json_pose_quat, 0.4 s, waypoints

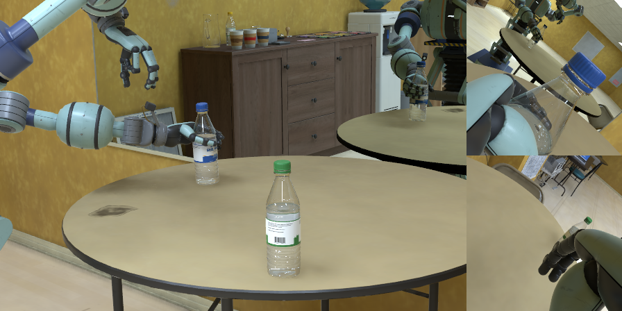R 484 -255 1059, -1 -2 -100, 9 -100 1, 59, tips 15 10 125, 24 84 125, 6 84 125, -10 40 66. L 751 -240 872, 34 -90 -27, -94 -35 -3, 27, tips 14 -23 123, 21 -67 124, 5 -64 121, -12 -73 120. Camera -678 -1660 1294, 71 67 -22, 68 -73 -3
{"right": {"position": [0.484, -0.255, 1.059], "rotation": [0.008, 0.999, 0.045, -0.004], "gripper": 0.059, "thumb": [0.015, 0.010, 0.125], "index": [0.024, 0.084, 0.125], "middle": [0.006, 0.084, 0.125], "ring": [-0.010, 0.040, 0.066]}, "left": {"position": [0.751, -0.240, 0.872], "rotation": [0.336, 0.651, -0.461, 0.501], "gripper": 0.027, "thumb": [0.014, -0.023, 0.123], "index": [0.021, -0.067, 0.124], "middle": [0.005, -0.064, 0.121], "ring": [-0.012, -0.073, 0.120]}}

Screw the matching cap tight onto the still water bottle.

{"right": {"gripper": 0.060, "thumb": [0.015, 0.010, 0.124], "index": [0.024, 0.085, 0.125], "middle": [0.007, 0.085, 0.125], "ring": [-0.010, 0.040, 0.065]}, "left": {"position": [0.751, -0.240, 0.870], "rotation": [0.333, 0.652, -0.461, 0.501], "gripper": 0.012, "thumb": [0.019, -0.043, 0.119], "index": [0.020, -0.058, 0.122], "middle": [0.005, -0.061, 0.120], "ring": [-0.012, -0.071, 0.119]}}
